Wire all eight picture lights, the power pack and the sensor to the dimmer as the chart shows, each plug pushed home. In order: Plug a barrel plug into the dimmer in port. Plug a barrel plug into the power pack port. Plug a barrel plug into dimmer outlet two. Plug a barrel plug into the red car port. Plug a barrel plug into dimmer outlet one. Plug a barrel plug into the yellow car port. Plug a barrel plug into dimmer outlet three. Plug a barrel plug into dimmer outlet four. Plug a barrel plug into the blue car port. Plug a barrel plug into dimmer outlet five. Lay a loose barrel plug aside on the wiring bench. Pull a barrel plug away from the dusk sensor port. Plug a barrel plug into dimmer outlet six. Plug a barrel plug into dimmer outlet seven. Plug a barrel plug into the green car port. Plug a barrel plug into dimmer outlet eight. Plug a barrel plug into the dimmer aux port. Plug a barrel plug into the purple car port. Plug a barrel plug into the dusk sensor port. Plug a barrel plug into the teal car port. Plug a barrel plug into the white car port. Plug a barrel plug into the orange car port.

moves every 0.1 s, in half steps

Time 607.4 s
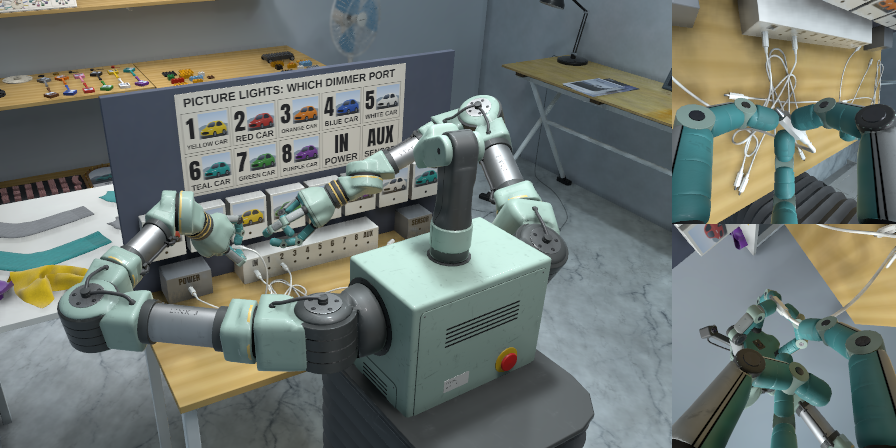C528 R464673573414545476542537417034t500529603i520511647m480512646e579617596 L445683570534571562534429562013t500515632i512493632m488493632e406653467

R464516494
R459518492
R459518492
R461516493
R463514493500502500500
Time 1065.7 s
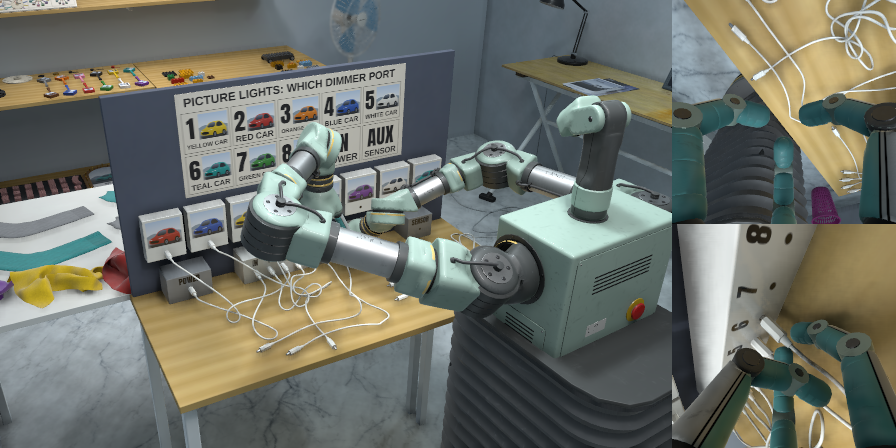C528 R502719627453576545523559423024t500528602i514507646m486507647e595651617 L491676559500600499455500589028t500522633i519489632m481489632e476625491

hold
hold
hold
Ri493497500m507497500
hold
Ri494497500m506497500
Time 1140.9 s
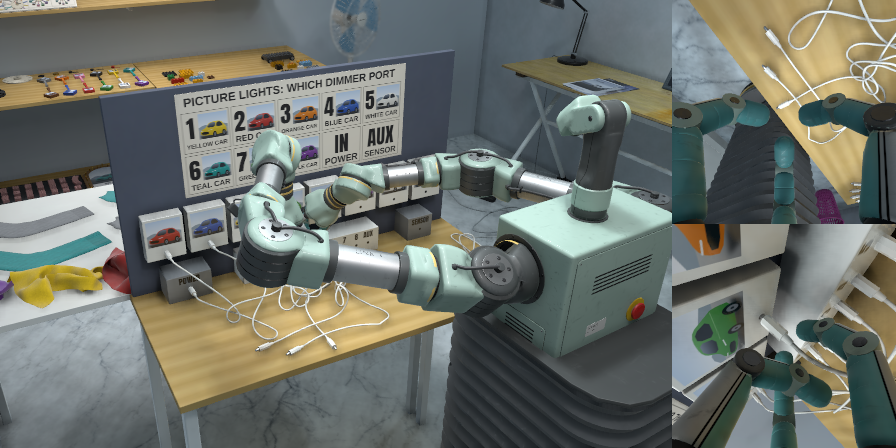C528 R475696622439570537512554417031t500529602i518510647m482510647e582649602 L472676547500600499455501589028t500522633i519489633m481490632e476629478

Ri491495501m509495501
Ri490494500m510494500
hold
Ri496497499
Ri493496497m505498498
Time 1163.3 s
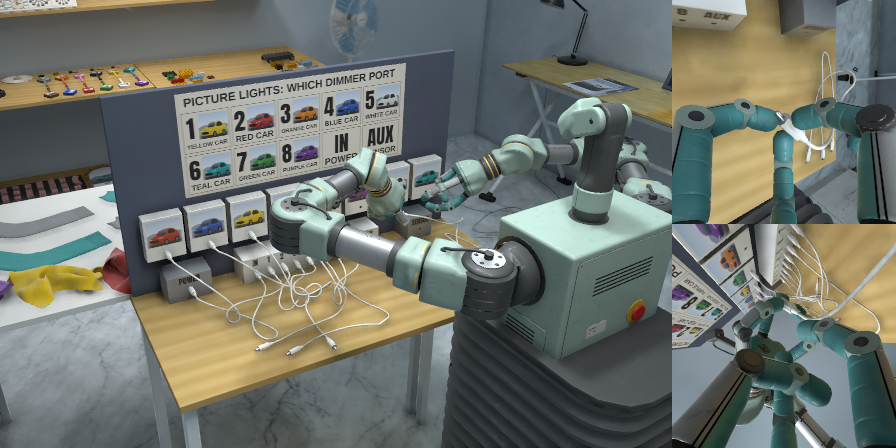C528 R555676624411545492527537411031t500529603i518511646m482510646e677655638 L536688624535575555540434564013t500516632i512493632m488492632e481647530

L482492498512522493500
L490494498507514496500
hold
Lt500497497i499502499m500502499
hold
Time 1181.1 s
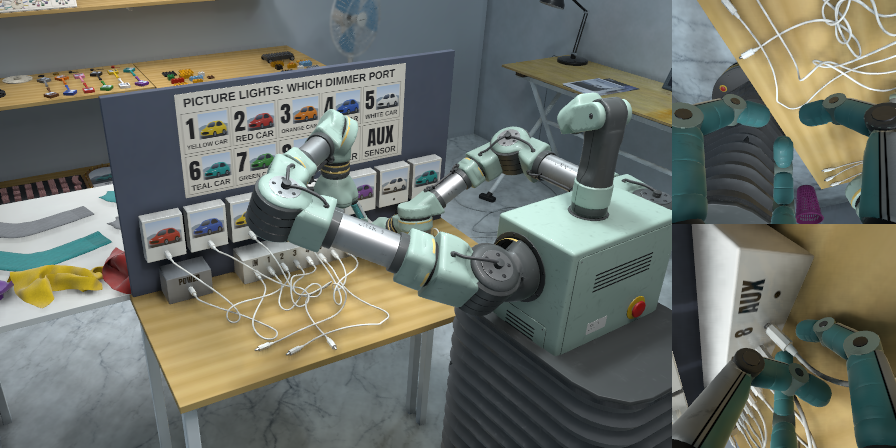C528 R518719637452570553518567428031t500528602i518510646m482510646e605645624 L499672564500600500447500585028t500523633i519489633m482489632e478620498

R505492489483492492500e507488504
R504492491483494492500
R503494495487496493500
R505496497
R505498497498498500500
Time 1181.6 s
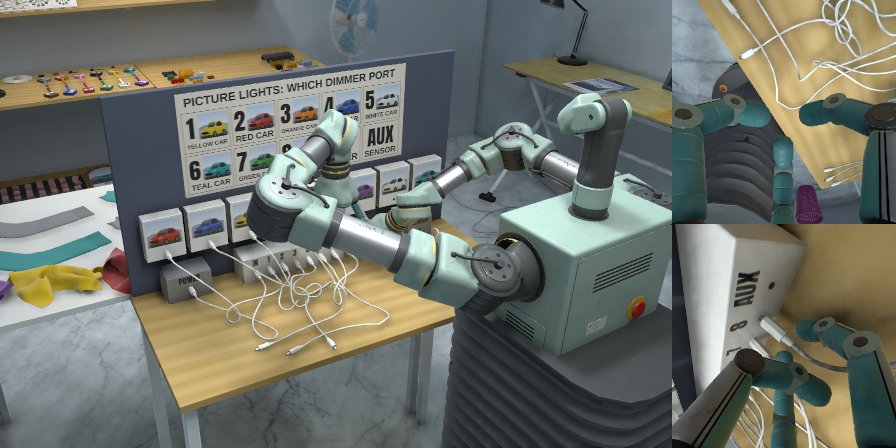C528 R518719635454577545523559423031t500528602i518510646m482510646e607643625 L499672564500600500448500585028t500523633i519489633m482489632e478620498

R504496499
hold
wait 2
R502498499
hold
hold
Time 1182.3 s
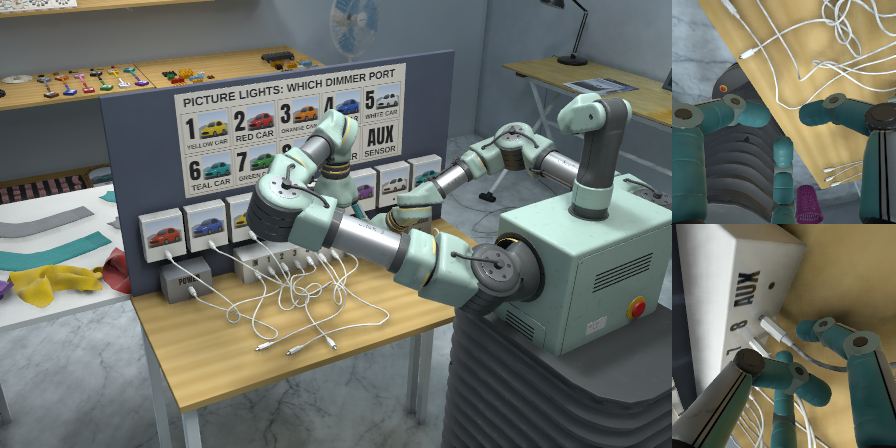C528 R518719635453576545524559423031t500528602i518510646m482510646e607643625 L499672564500600500448500585028t500523633i519489633m482489632e478620498

hold
Ri491495500m509495500
Ri491495501m509495501
R502498499i491495500m509495500
Ri494497499m506497499
Ri496498499
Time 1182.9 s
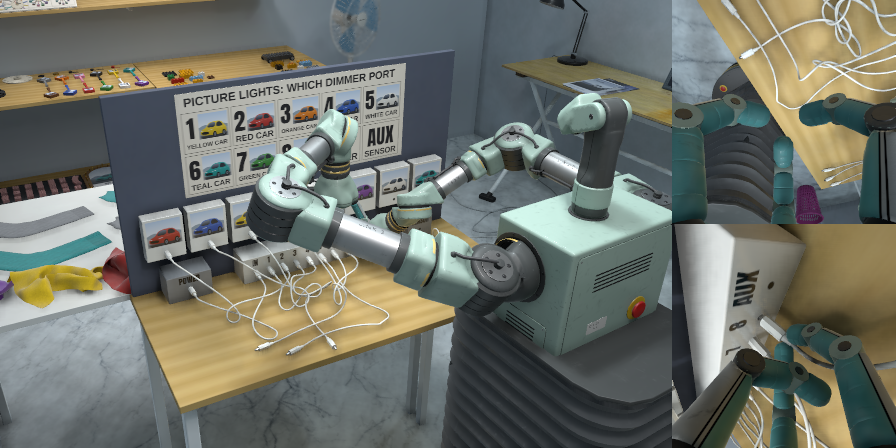C528 R518719635453576544524559423018t500528602i510505647m491505647e607643625 L499672564500600500448500585028t500523633i519489633m482489632e478620498

Ri494497499m505497499
Ri492496498m507496498
Rt500500499i489495497m509495497
Rt500500498i488495495m511495495
Ri487495493m512495493
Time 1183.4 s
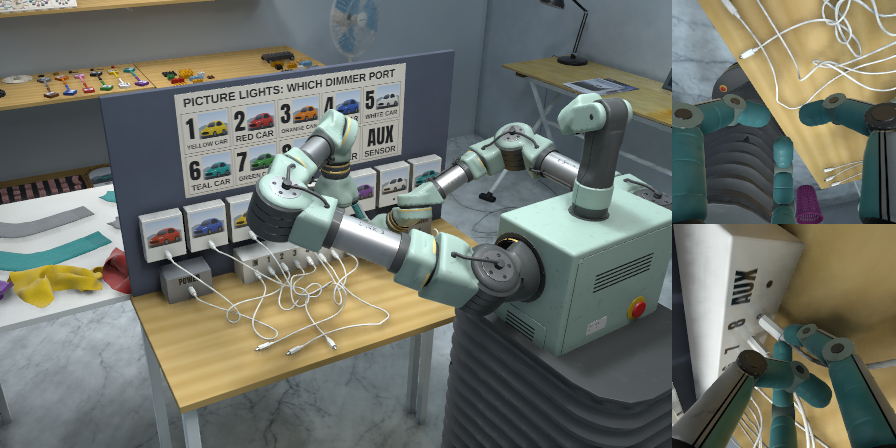C528 R518719634453577544524559423015t500528601i508504648m491504648e607643625 L499672564500600500447500585028t500523633i519489633m482489632e478620498

Ri487496492m513496492
hold
hold
hold
R501494502
hold
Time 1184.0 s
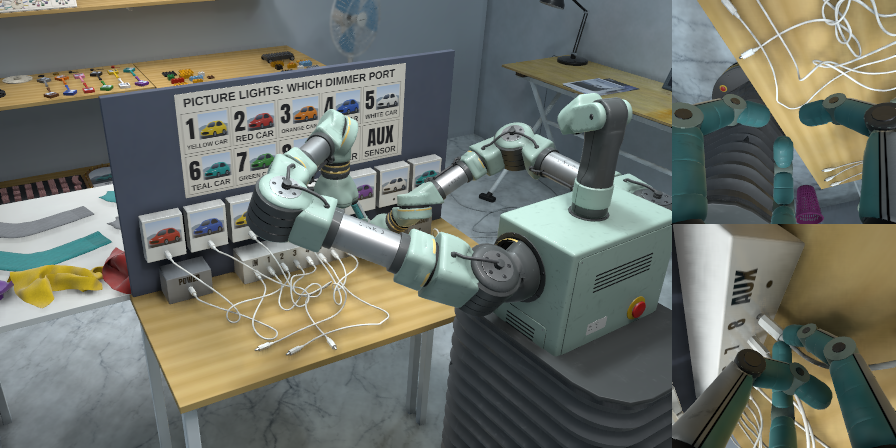C528 R518719634453577544524559423015t500528601i508503647m491503647e607643625 L499672564500600500448500585028t500523633i519489633m482489632e478620498

R500492502
R498494508
R495494511
hold
hold
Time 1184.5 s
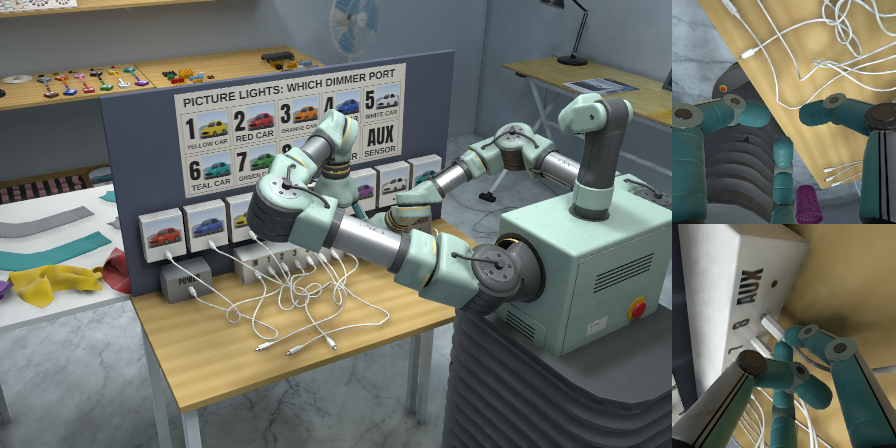C528 R518719635453577544524559423016t500528600i508505647m491504647e607643625 L499671564500600500447500585028t500523633i519489633m482489632e478620498

Rt500500501i499499499m502500499
Ri498498498m504500498
Rt500500502i497497497m505499498
Ri495496496m507497497
Ri493495495m508495496
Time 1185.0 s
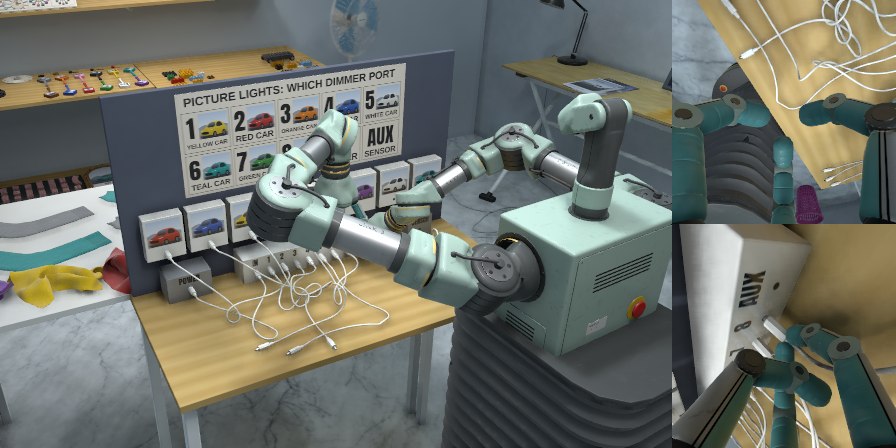C528 R517719635453577544524559423017t500528602i509505647m492506647e607643625 L499672564500600500448500585028t500523633i519489633m482489632e478620498

Ri501500497m500500498
Rt500500499i507504499m494504499
Rt500500498i508507499m492506499
Ri511509502m491506500
Ri504503502m495503501
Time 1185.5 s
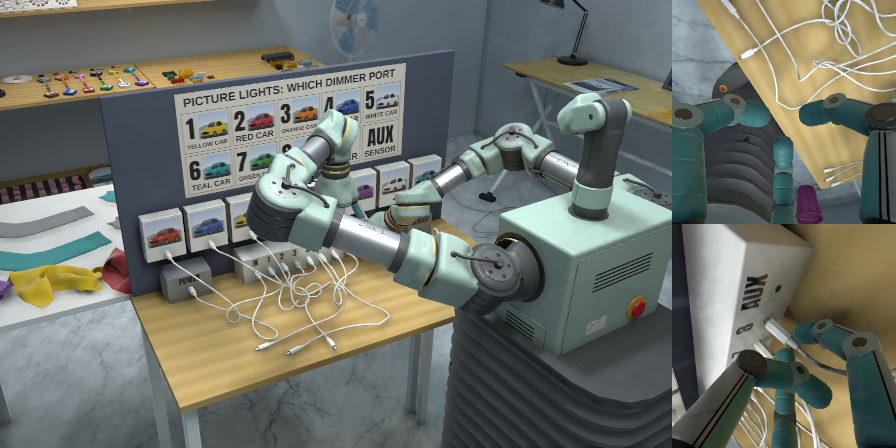C528 R517719636453576544524559423029t500528601i517511646m485510646e607643625 L499672564500600500448500585028t500523633i519489633m482489632e478620498

Rt500500501i500500502m499500501
Ri497497501m501498501
Rt500500502
Rt500500501
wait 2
R508500494
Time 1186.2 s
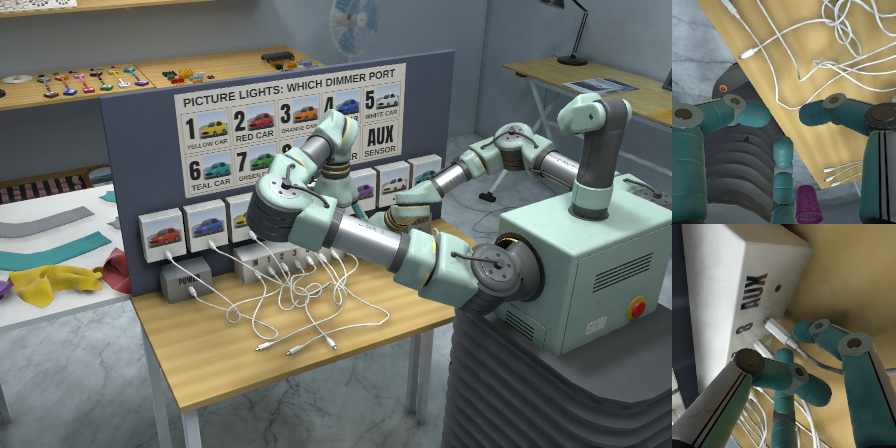C528 R517719636453576544524559423027t500529602i515509647m485509647e607643625 L499672564500600500447500585028t500523633i519489633m482489632e478620498

R510502490
R510502490
R505500495
hold
hold
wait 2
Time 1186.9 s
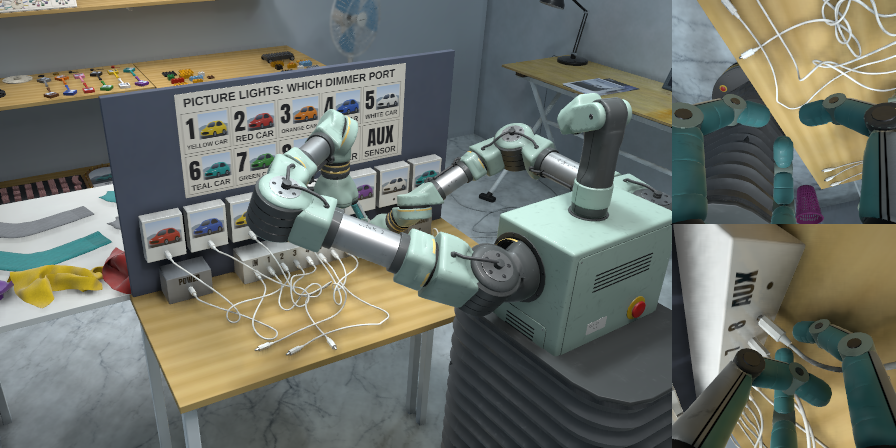C528 R518719635453576544524559423027t500529602i515509647m485509647e607643626 L499672564500600500448500585028t500523633i519489633m482489632e478620498

hold
R500498500
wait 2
R504496499
R504496499
Ri491495500m508495500
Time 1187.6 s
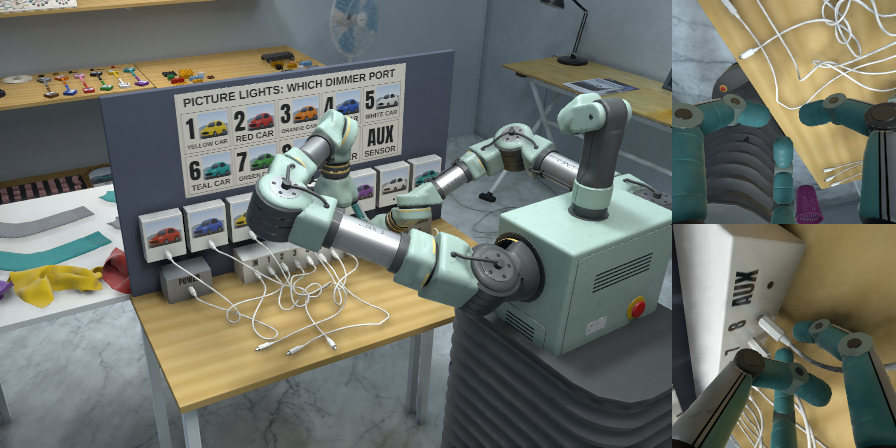C528 R518719635453576544524559423027t500529602i515509647m485509647e607643625 L499672564500600500448500585028t500523633i519489633m482489632e478620498

hold
hold
Ri496498499
Ri495498497m506497498
Ri493497495m508496496
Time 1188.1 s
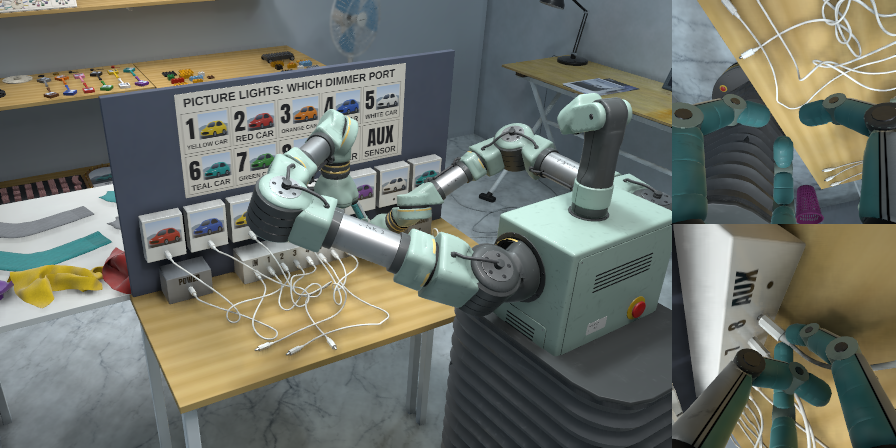C528 R518719635453576544524559423017t500528603i509505648m490505648e607643625 L499672564500600500448500585028t500523633i519489633m482489632e478620498

Ri491496494m510495495
Ri489496493m512494494
Rt500500499i487497493m513494493
Rt500500498i484497493m513495493
hold
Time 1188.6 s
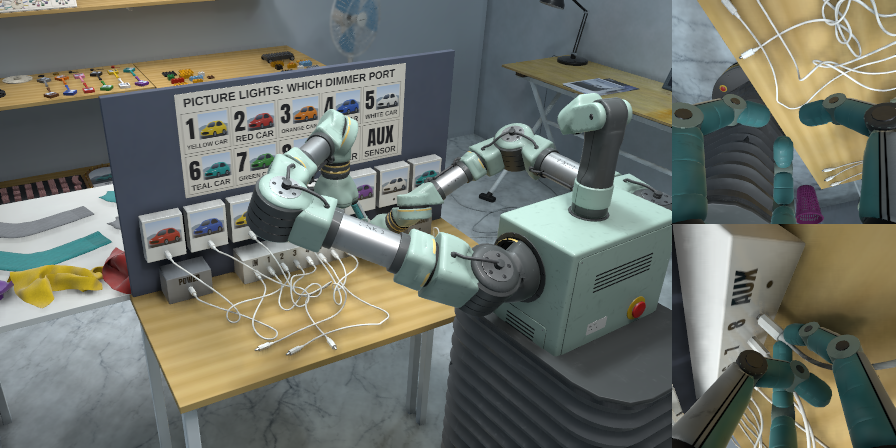C528 R518719635453576544524559423015t500528601i509503647m492503647e607643625 L499672564500600500447500585028t500523633i519489633m482489632e478620498

hold
hold
R500496502
hold
R497496503
R497496505t500500502i497502499m502502499
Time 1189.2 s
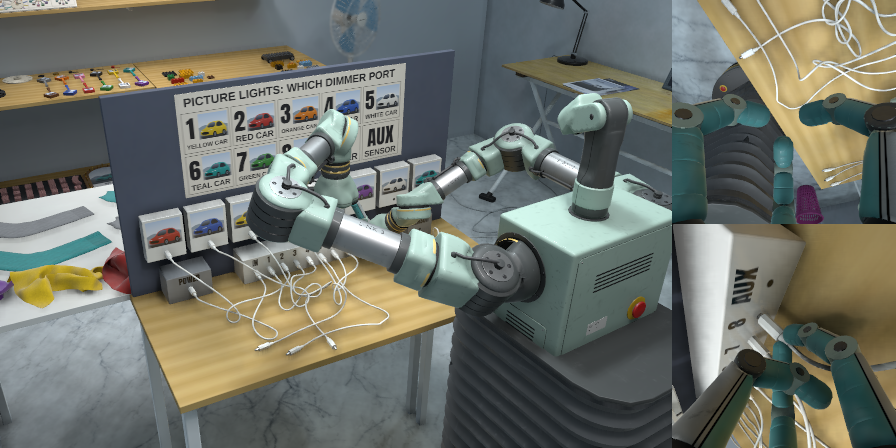C528 R518719634453577544524559423015t500528601i509503647m492503647e607643625 L499672564500600500448500585028t500523633i519489633m482489632e478620498

R496498509i495503499m503503499
R498498510t500499500i494504498m505503498
Ri492501497m508500497
Rt500500499i491496496m510496495
Ri489492495m512492494
hold
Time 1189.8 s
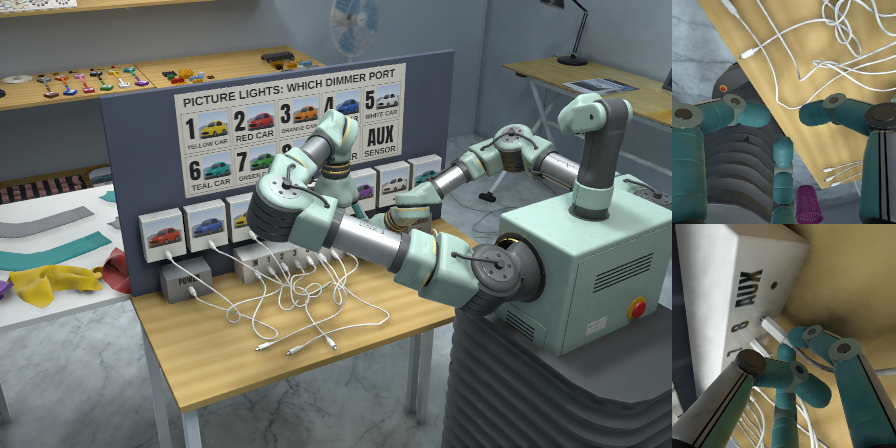C528 R517719635453577544524559423018t500528601i508507648m491508648e607644625 L499672564500600500448500585028t500523633i519489633m482489632e478620498

hold
hold
hold
hold
hold
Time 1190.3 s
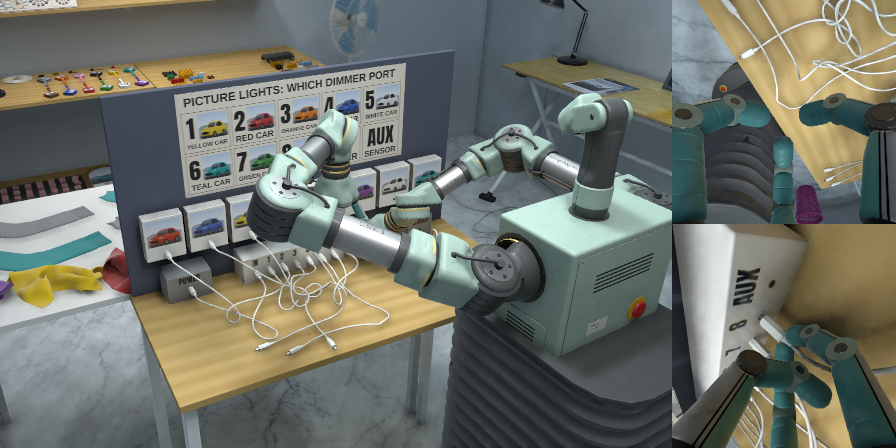C528 R517720635453577544524559423017t500528601i509506648m491506648e606644625 L499672564500600500447500585028t500523633i519489633m482489632e478620498

R500494508
R500492510
R499492512
R501492515i498498498m503497498
Ri497496496m504495497
R499494512t500500501i495493495m506493496
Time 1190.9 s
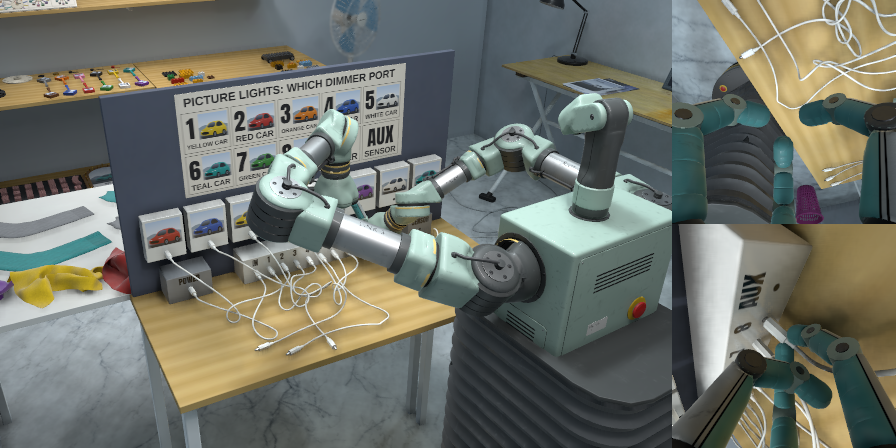C528 R517719636453577544524559423018t500528601i510507648m491506648e607643625 L499672564500600500448500585028t500523633i519489633m482489632e478620498

Ri492491493m508492495
Ri490489492m510490494
Ri487489492m511489494
hold
hold
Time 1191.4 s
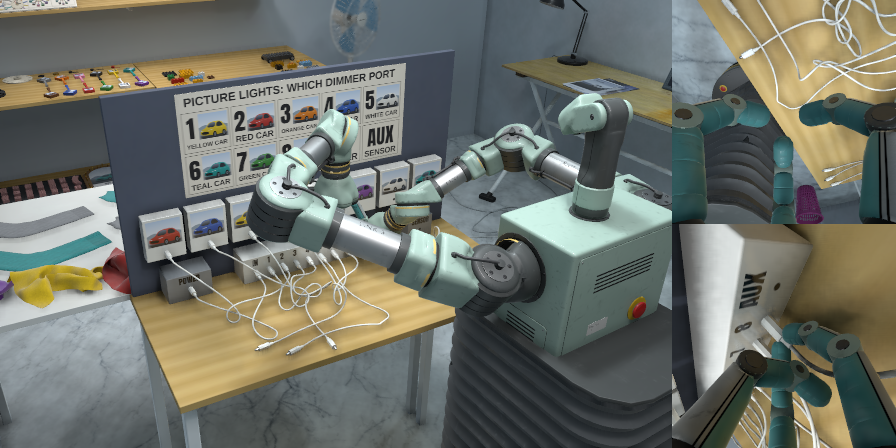C528 R517719636453577544524559423015t500528602i510501646m492502647e607643625 L499672564500600500448500585028t500523633i519489633m482489632e478620498

hold
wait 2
R500496510
hold
R499498512
R499498512
